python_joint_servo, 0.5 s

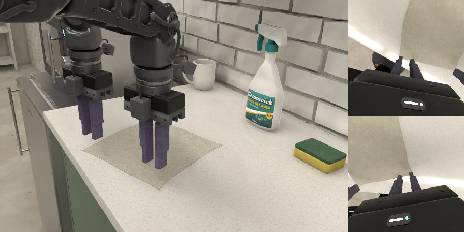R joints 56 25 69 111 -46 71 13, 460 -233 56, 0 0 -100, 33 -94 0, 24. L joints -67 32 -33 107 1 58 56, 396 -54 55, 0 0 -100, 34 -94 0, 24. Torso joints 539. Camera 180 -748 406, 49 77 -40, 85 -53 2
right.servo_j([0.975, 0.439, 1.208, 1.942, -0.801, 1.246, 0.227])
right.gripper.move(0.024)
left.servo_j([-1.175, 0.557, -0.572, 1.863, 0.012, 1.012, 0.979])
left.gripper.move(0.024)
torso.move(0.539)

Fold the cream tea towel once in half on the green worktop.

right.servo_j([0.979, 0.452, 1.181, 1.984, -0.830, 1.198, 0.235])
left.servo_j([-1.169, 0.583, -0.559, 1.897, 0.022, 0.954, 0.983])
